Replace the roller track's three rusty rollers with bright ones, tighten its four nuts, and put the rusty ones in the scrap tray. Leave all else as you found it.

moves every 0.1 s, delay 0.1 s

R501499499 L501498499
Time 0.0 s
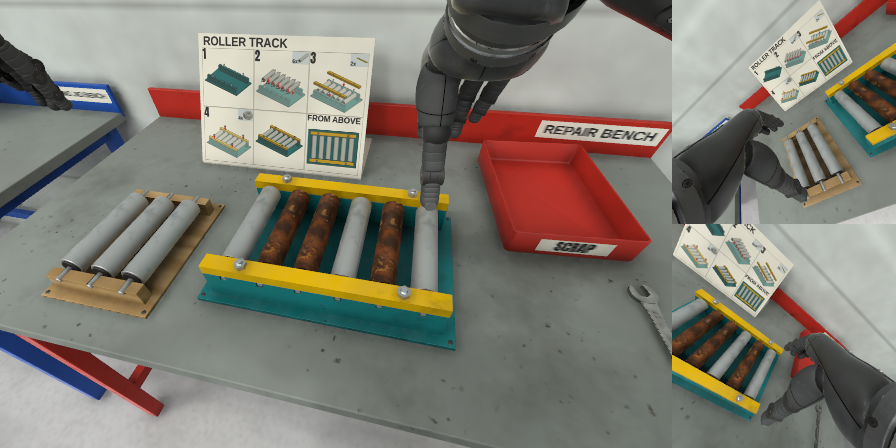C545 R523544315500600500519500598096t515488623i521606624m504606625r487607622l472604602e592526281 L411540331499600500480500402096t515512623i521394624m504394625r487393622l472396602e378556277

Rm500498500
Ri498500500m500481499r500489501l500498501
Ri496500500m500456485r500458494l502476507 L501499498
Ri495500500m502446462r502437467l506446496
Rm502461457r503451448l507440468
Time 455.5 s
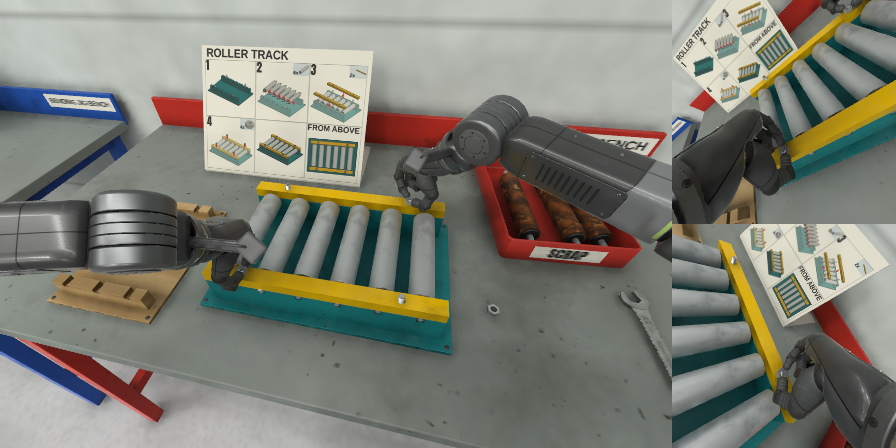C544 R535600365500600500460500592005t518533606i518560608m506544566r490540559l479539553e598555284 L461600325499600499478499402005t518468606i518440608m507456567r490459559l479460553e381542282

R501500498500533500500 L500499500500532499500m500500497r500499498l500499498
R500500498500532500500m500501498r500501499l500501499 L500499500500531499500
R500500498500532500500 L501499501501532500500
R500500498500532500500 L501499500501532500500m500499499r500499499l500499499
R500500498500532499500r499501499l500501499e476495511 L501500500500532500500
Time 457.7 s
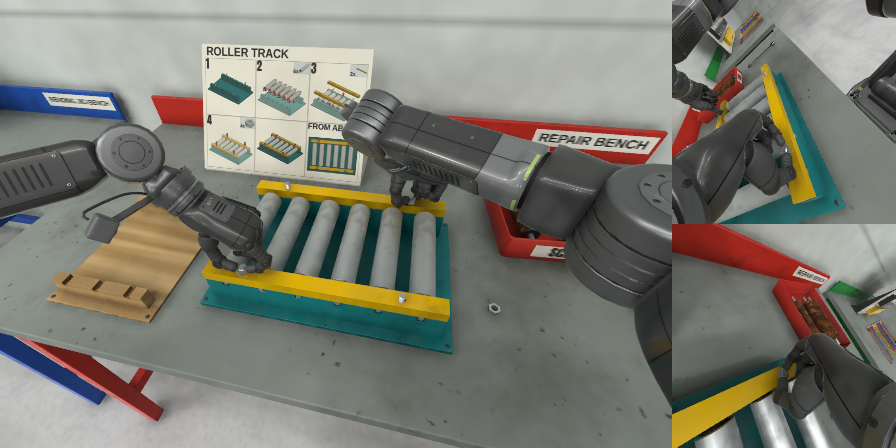C544 R535599365500600501589499545005t517533606i518561608m506545563r490542556l478542551e567550294 L462599326500600500401500516006t519468607i518440608m507455563r490457556l478458550e382545283

Rt500497501i499503500 Lt500503501i500497500
Rt500494501i499507499m500500502r500499502l500499501 Lt499505500i499493500m500500502r500501501l500501501
R501498498t499493500i499507499m500499506r501497503 Lt499505500i499492500m500501506r500501502l501503503
Rt500496500r500499505l501498505 Lr500502506l500501504
Rm500500506r500499504l501499503 Lt499501500i500498500m500500506r500501504l500501503
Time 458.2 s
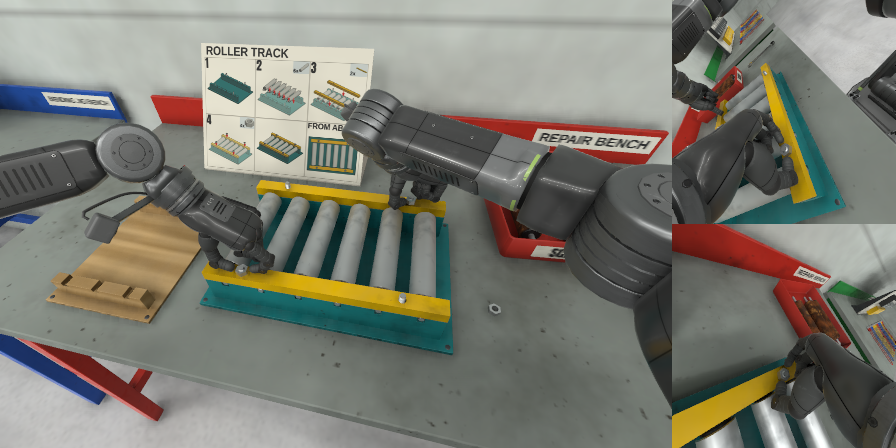C544 R535600365500600500589500545016t517525607i517568608m506544565r490541557l478541551e567550294 L462599326500600500401500516016t518475607i517432608m507456565r490458557l478460552e382544282

R501499499500497500500m500500506l501499506 L501499499500497500500m500500506l501500505
R501499499500483500500r500500502 L500499499500484501500r500500502
R502499500500468500500r500500502l500499504 L499499498501469501500l501500504
R502498499500460501500m500500501r500500502 L499499497501460500500r500500502l500500502
R501498499500460501500r500500502e538498489 L500499497500459500500r500500502
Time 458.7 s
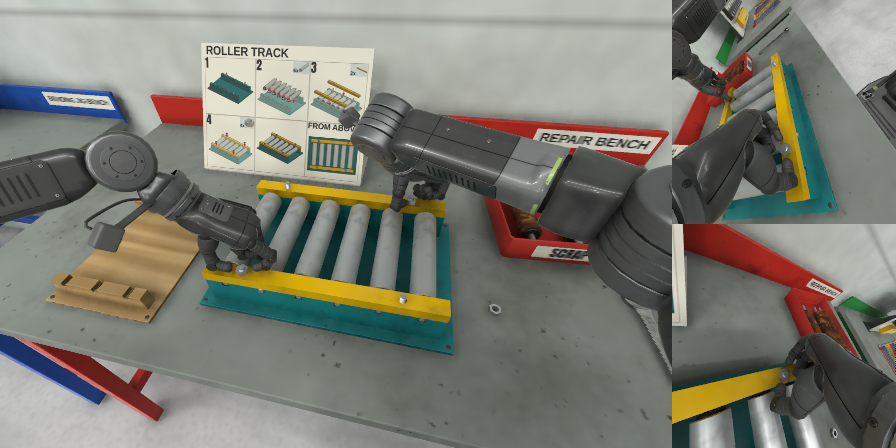C544 R535600364501600500581499559018t517524607i517570608m506544573r490540562l479539558e574549292 L462600326499600500400499500018t517476607i517430608m507456573r490459562l479461558e379545278

R501499500500460500500r500500502 L500499498500459500500r500500502
R501499501500460500500r500500502 L500499499500460500500r500500502
R501499500500460501500e529505488 L500499499500460500500e500496499
R501499500500460501500 L500499499500459500500
R500499500500459501500 L500498498501458500500
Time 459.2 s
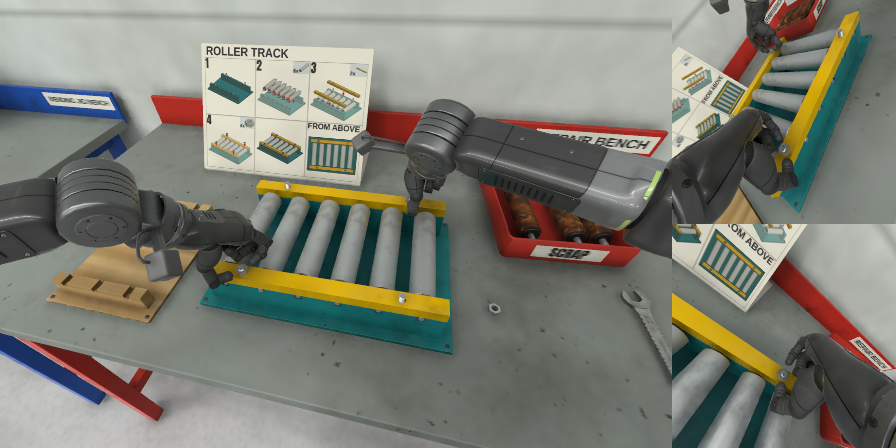C544 R535599365501600500514500599018t517524607i517570608m506543574r490540566l478539560e592550287 L461600325499600499430499429017t517476607i517430608m507456574r490459565l479461559e375545272

R500500500500458501500 L500499498501458500500
R500500500500458501500e507510496 L500499498500458500500e522485530
R501499501500459501500 L501499499500458500500
R500498501501459501500 L501499499500459501500
R499499500501461501500 L501500498499461501500
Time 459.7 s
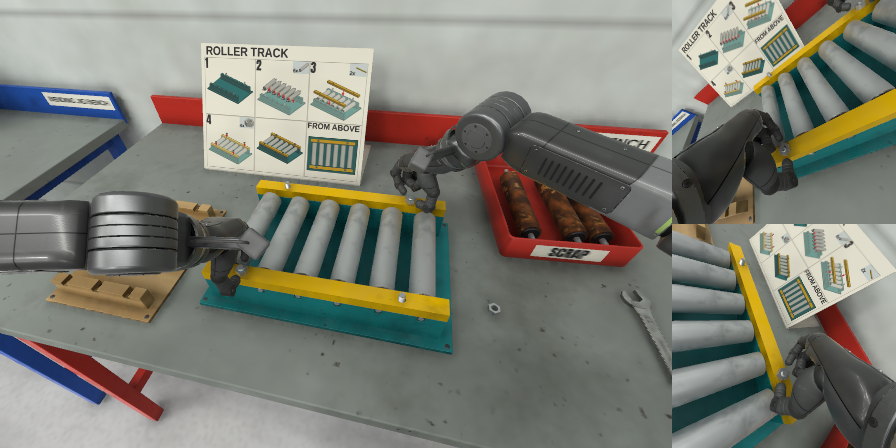C544 R535599365500600500443501582018t517524607i517570608m506543574r490540566l478539560e597555284 L461600324501600500498500400017t517476607i517430608m507456574r490459565l479461559e383539284

R499499499501473501500 L501499498499473501500
hold
L500499498500498501500
hold
hold
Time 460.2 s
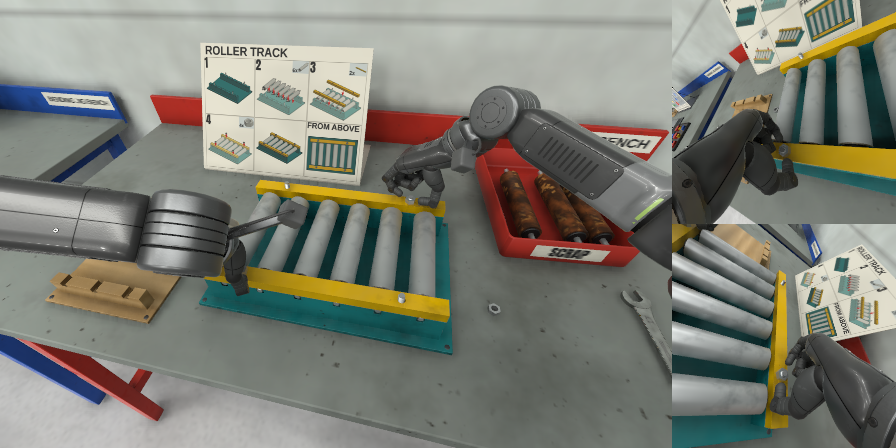C544 R535599365499600500416499554018t517524607i517570608m506543574r490540566l478539560e593559286 L461599323500600500536500407017t517476607i517430608m507456574r490459565l479461559e393536293

hold
hold
hold
R501499499
Rt500503500i500497500 Lt500497500i500503500
R502499498t501505500i501495500 Lt500495500i500505500
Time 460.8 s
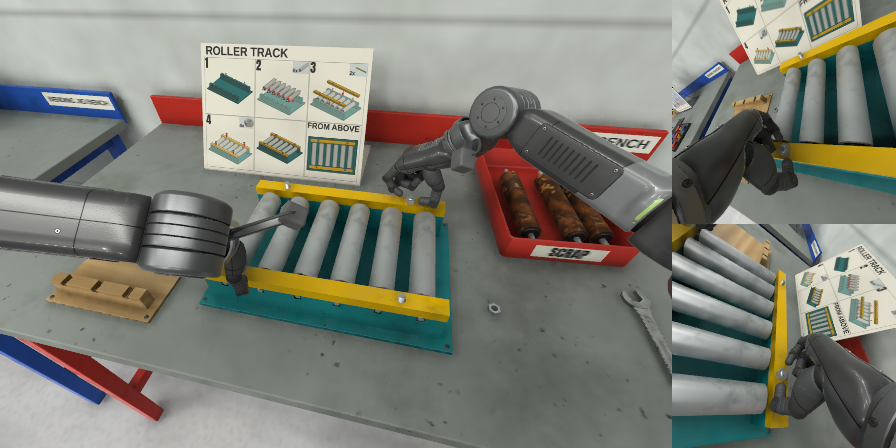C544 R535599365499600500416499555018t517524607i517570608m506543574r490540566l478539560e593559286 L461600323500600500535500406017t517476607i517431608m507456574r490459565l479461559e393536293

R501499498 Li500505500
Ri500495500 Li500505500
Ri500495500 Li501505500
Rt500502500i501495500 Lt501498500i501505500
Rt500503500i501495500 Lt501497500i501506500
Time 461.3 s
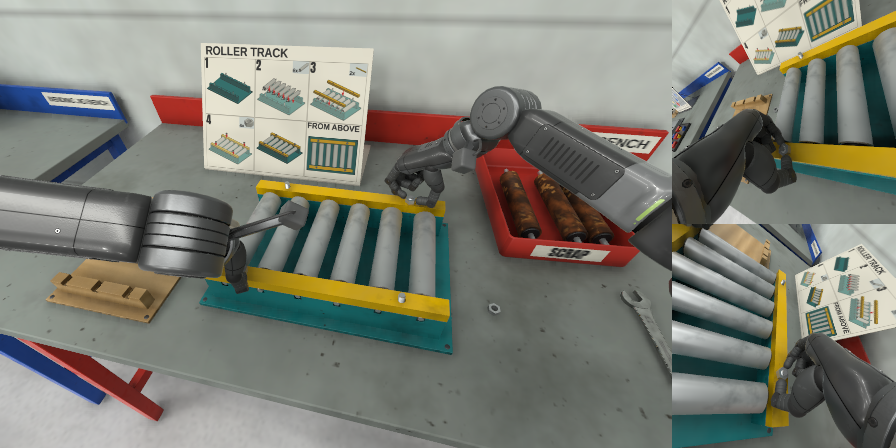C544 R535599365499600500416499555009t518529607i518562608m506543574r490540566l478539560e593559286 L461600323500600499535500406008t517470607i518438608m507456574r490459565l479461559e393536293

Rt500504500i500499500 Lt500496499i500500499
Rt500504500i500501500 Lt500501499i500502499
Rt500500499i500497499 Lt500499498i501504498
Rt500502497i501494497m500500498r500501498l500501498 Lt500496498i501507497m500500497r500500497l500500497
Rt500504497i501492496m500500497r500500497l501500497 L500499498t500494497i501508496l501500497
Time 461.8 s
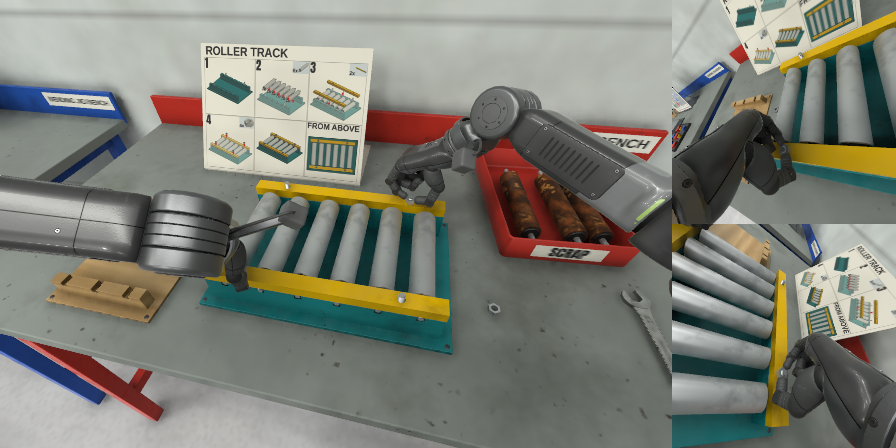C544 R535599365499600500416499555006t518532607i518561608m506543574r490540566l478539560e593559286 L461600323500600500535500406006t518469606i518440608m507456574r490459565l479461559e393536293

R501499499500501499500m500500497r500500497l501501497 L501498498500501500500t500495498m500500497r500500497e500497499
R501499498500510500500t500505498i501492497m500500497r500500497l501501497 L501498498500509500500t500494498m500500497r500500497l501499498
R502499498500519500500m500500497r500500497 L501498499500519500500t500495498m500500497l500500498
R502499498500523500500m500500497r500500497l500500498 L501499499500523500500m500500497r500500497l500500498
R501499498500524500500m500500497r500500497l500500498e508489496 L501499499500524500500m500500497r500500497l500500498
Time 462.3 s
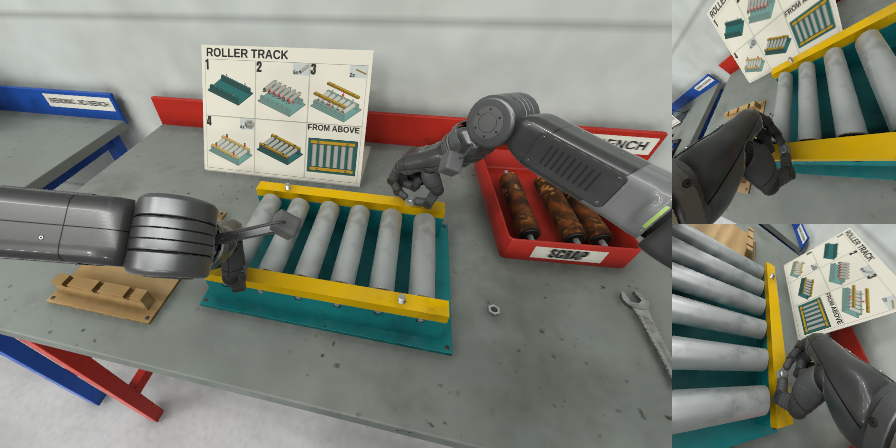C544 R535600365500600500427500568005t518532606i518560608m506544569r490540561l479540555e595558285 L461600324500600499519499402005t518468606i518440608m507456568r490459560l479460555e390537291

R501499498500524500500 L501499499501525500500
R501500497500524500500m500500497r500501497l500501498 L501499499501525500500m500500497r499499498l500499498
R501500498500524500500 L501499499500524500500
R500500498500524500500 L501498499500524500500
R500500498500524500500m500501498r500501499l500501499 L501498498500525499500m500499498r500499499l500499499
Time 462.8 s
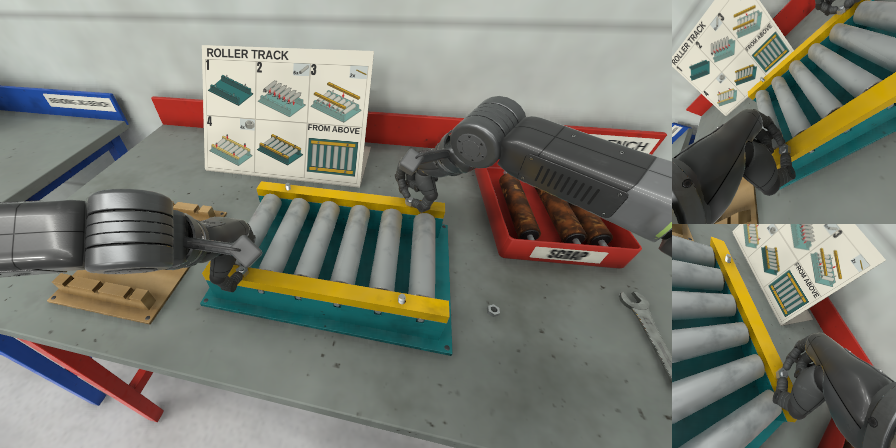C544 R535600365500600500463500593005t517532606i518560609m506544565r490541557l479541552e598553284 L461600325499600499476499403005t518468606i518440608m507456564r490459557l479459552e381542281

R500500498500524500500 L501498498501524499500
R500500498500524500500e490493505 L501498498501524499500e492503487
R500500498500524500500r499502499 L501499499500524500500
R500500498500524500500 L501498499500525500500
R500500498499524500500 L501498499500524500500
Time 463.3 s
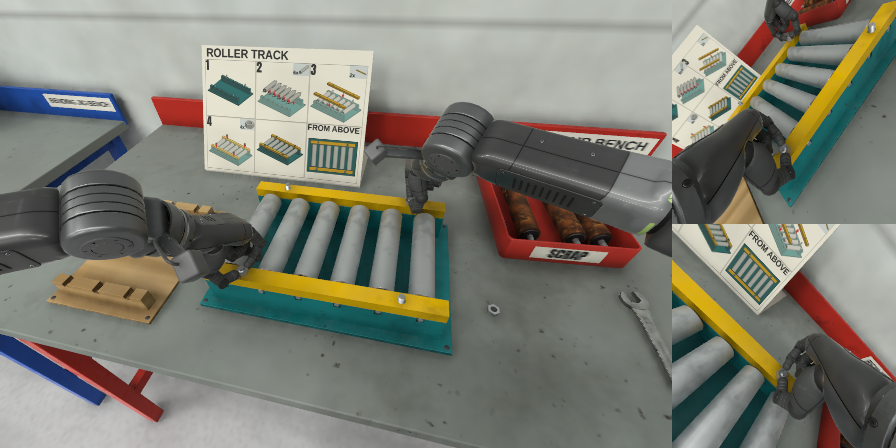C544 R535600365500600501506499600005t517532606i518560609m506545563r490543556l478542551e594550286 L461600325499600500437499423005t518467606i518440609m507455562r490458556l478458551e376545273

R500500498499524500500 L501498499500524500500
R500500498500524500500e480496508 L501498499500524499500
R500500498500524500500 L501498499501524499500
R500500498500524500500 L501498499501524500500
R500500498499524500500 L501499499500524500500
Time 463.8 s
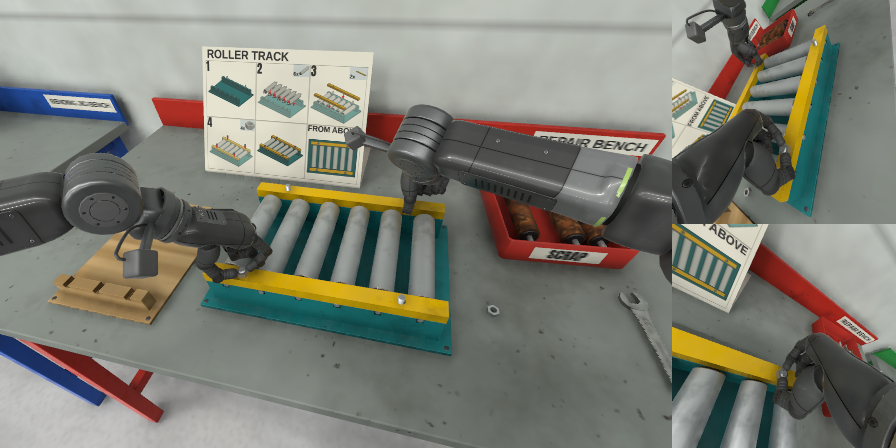C544 R535600365500600501547499588005t517532606i518560609m506545563r490543556l478542551e586549290 L461601326500600500410500456005t518467606i518440609m507455562r490458556l478458551e376546273

R500500499499525500500 L501499498500525500500
R499500499499525500500 L502499498500525500500
R500500499500524500500e473500507 L502499498500524500500
R500500499500524500500 L502499498500524500500e510496515
R500501499500523500500 L501499498500523500500
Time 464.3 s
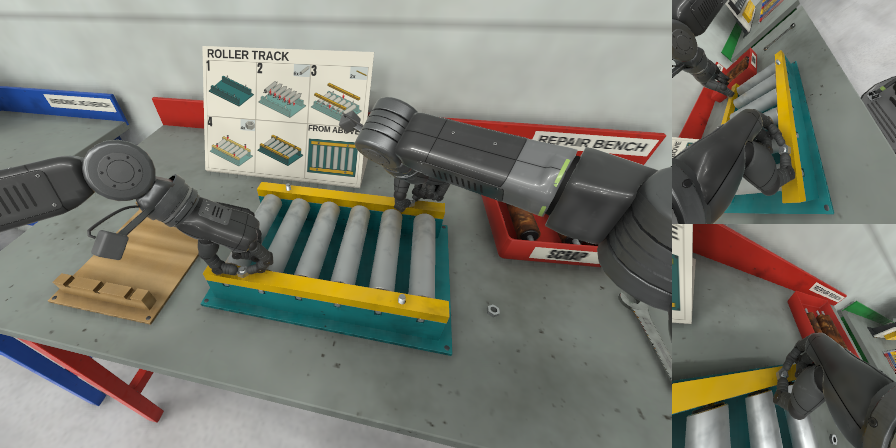C544 R535600365500600501577499563005t517532606i518560609m506545563r490543556l478542551e574549293 L462600326500600500400500494005t517468606i518440608m507455562r490458556l478458551e379546279

R500501499499515500500 L501499498500515500500
hold
hold
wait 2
R501499499500500500500 L501499499
hold
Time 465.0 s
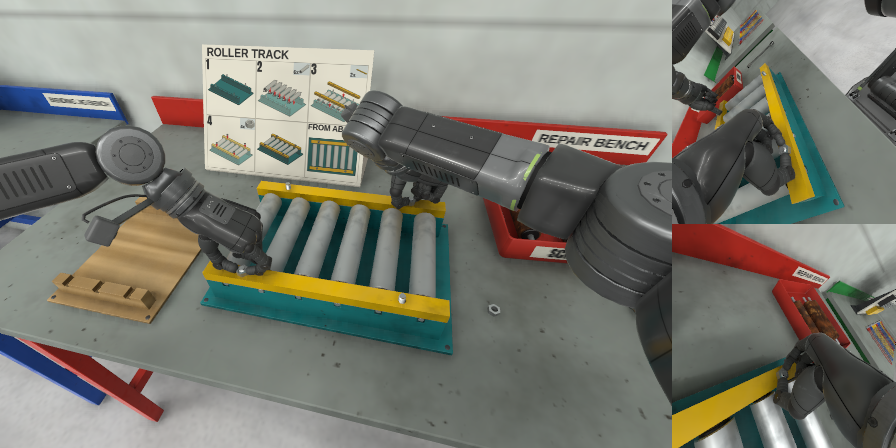C544 R535600365501600501589499545005t517532606i518560609m506545563r490543556l478542551e567549294 L462600326500600500401500516005t517468606i518440608m507455562r490458556l478458551e382544282

hold
hold
R501499499500500500500t502504498i502492495
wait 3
Rt501503499i501494497 Lt500496498i501506498r500499499
Rt500501500i500498499 Lt500499499i500502499r500499500
Rt500499500i500501500 Lt500501500i500499500r500501500
Rt500498500i500502500 Lt500502500i500499500r500501500
Rt500497500i500502500 Lt500503500i500498499
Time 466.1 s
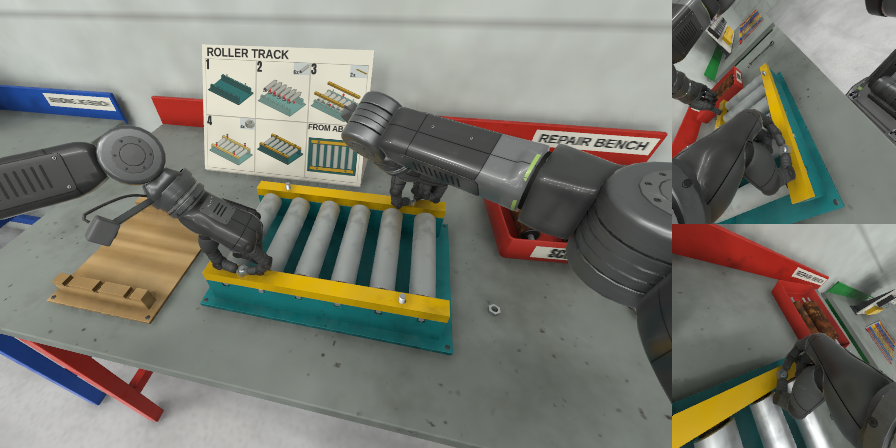C544 R536600365501600501589498545006t517532607i518560609m506545563r490543556l478542551e567549294 L462600326500600500401500516006t518468606i518439609m507455562r490458556l478458551e382544282

Rt500497500i500503500 Lt500503501i500497500
Rt500494500i499507499m500499502r500499502l500499501 Lt499506501i499493499m500501502r500500502l500501501
Rt500494500i499508500m500499506r500498504l500498503 Li499493499m500501506l500501503
Rt500497500i499505500m500498507r501497505l501498506 Lt499503499m500500507r500501506l500501503
Ri499502500m500500506r500499506l500499504 Lt500501499i500498500m500500506r500501504l501501506
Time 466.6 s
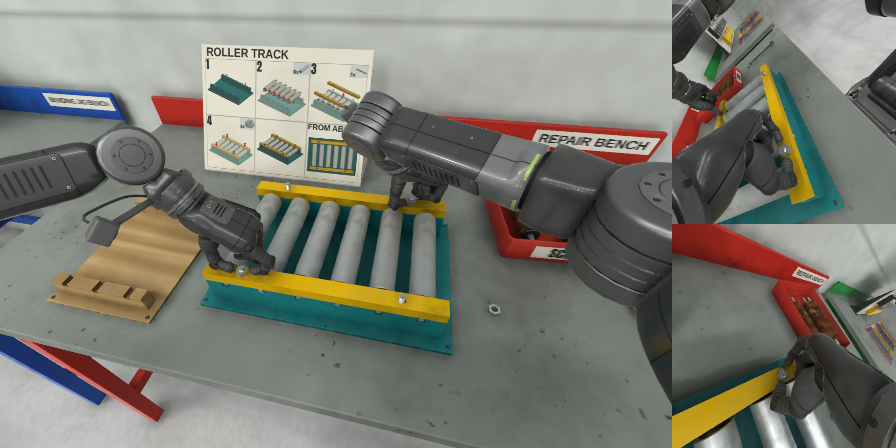C544 R536600365501600501589499545016t517525607i518568608m506544566r490542558l478541552e567549294 L462600326500600500401500516016t517475607i517432608m507456565r490458558l478459553e382544282

R501499499500496501500m500500505l500500502 L501498499500496500500m499500506
R501500499499481501500m500501504r500501503l500500502 L500499499500482500500r500500502l501501504
R501500499499467501500r500500502 L500500499500467501500r500500502l500500502
R501499499500460500500 L500499499500460501500m500500501r500500502l500500501
R501498499501459500500r500499501l501500501e538498489 L500498499500459500500r500500502
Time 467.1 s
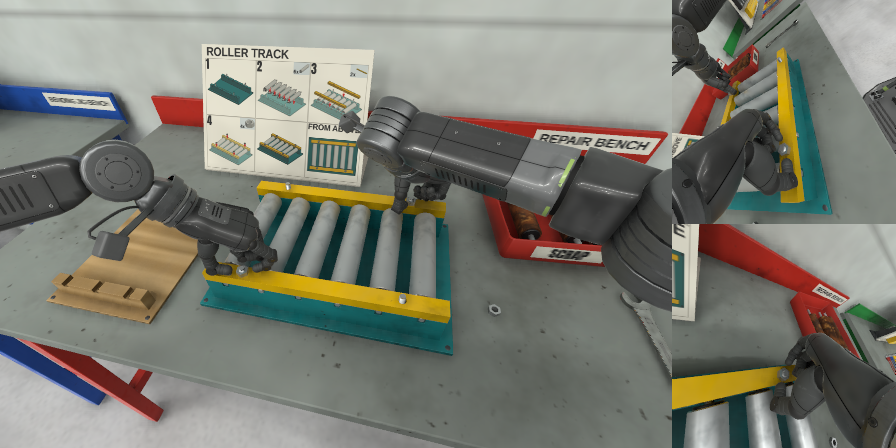C544 R535600365500600500570500571018t517524607i517570608m506544574r490541565l478540558e575549293 L462600326499600500401499484018t517476606i517430608m506456574r490460564l479461559e379545278

R501499500500460501500r500499501 L500499498500460499500r500500502
R501499500500461501500 L500499498501460500500
R501500500500460501500l500499501e528504488 L500499498501460500500e501495500
R501499500500459501500 L501498499500459500500
R501498501500459501500 L501498499500458500500
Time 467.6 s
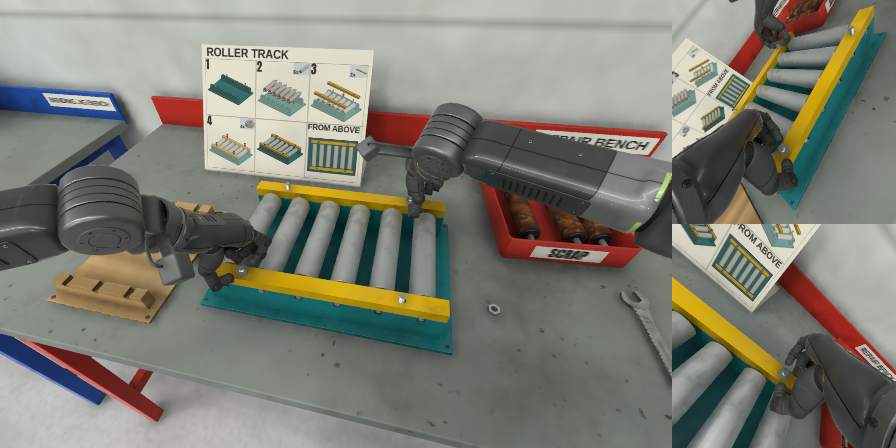C544 R535600365500600500505500600018t517524607i517570608m506544574r490540566l479539559e592550287 L461600325499600500437500423018t517476606i517430608m506456574r490460566l479461559e375545272

R501499501500459501500 L500499498500458500500
R500499501500458501500 L500499498500458500500
R500499500501459500500 L501498498500458501500e530482536
R500499500501459500500 L501498498500458501500
R500499500500461501500 L501498498500461501500
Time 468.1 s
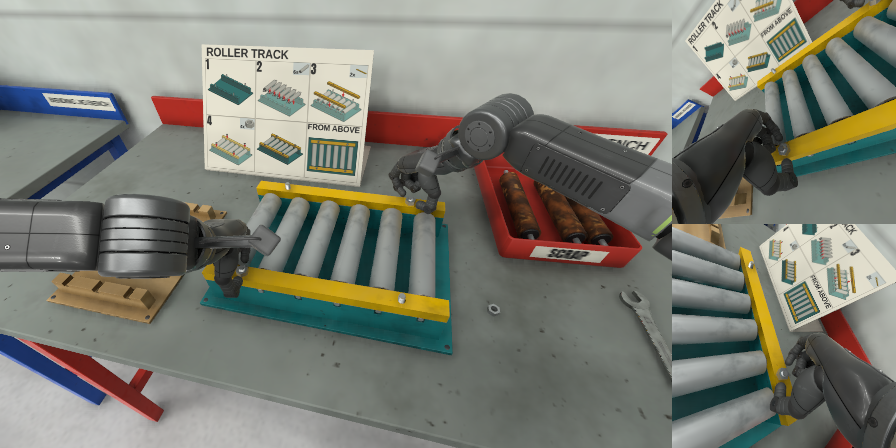C544 R535600365500600500436500577018t517524607i517570608m506544574r490540566l479539560e597555284 L462600324500600500507500400018t517476606i517430608m506456574r490460566l479461559e384539284

R500499500500475501500 L501499498500475501500
R499499499501490500500
R500498498
hold
R501499499500500500500
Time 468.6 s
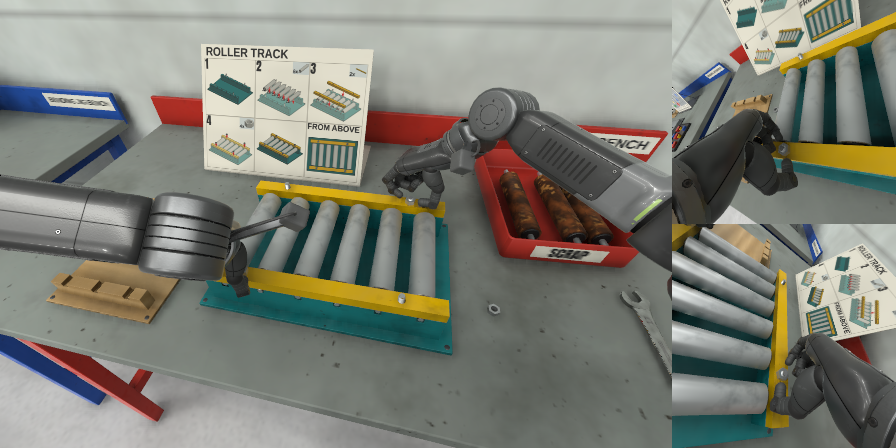C544 R535600365500600500416500554018t517524607i517570608m506544574r490540566l479539560e593559286 L462600323500600500535500406018t517476606i517430608m506456574r490460566l479461559e394536294

hold
hold
R501499498 L500500500
R501499497t500503500i500497500 Lt500497500i500503500
Rt501505500i501495500 Lt501495500i501505500
